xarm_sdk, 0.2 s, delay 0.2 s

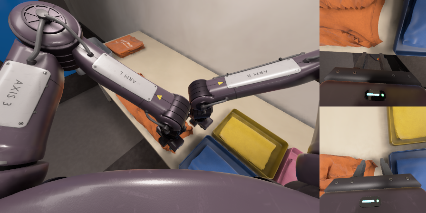R 399 -202 113, 22 -26 -94, -77 -64 0, 44. L 289 -41 116, 0 0 -100, -77 -64 0, 38. Base. Head 0 55. Camera 127 -4 648, 57 0 -82, 0 -100 0
right.set_servo_cartesian([399.4, -201.7, 113.1, -179.9, -20.0, -50.0])
right.set_gripper_position(338)
left.set_servo_cartesian([288.5, -40.5, 116.0, -179.9, 0.2, -50.0])
left.set_gripper_position(294)
base.move(0.0, 0.0, 0.0)
head.move(0.0, 55.0)

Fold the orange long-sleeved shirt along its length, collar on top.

right.set_servo_cartesian([400.3, -200.4, 112.9, -180.1, -20.1, -49.9])
left.set_servo_cartesian([289.7, -38.9, 115.7, -179.9, 0.2, -49.9])
base.move(-1.1, -15.9, 1.5)
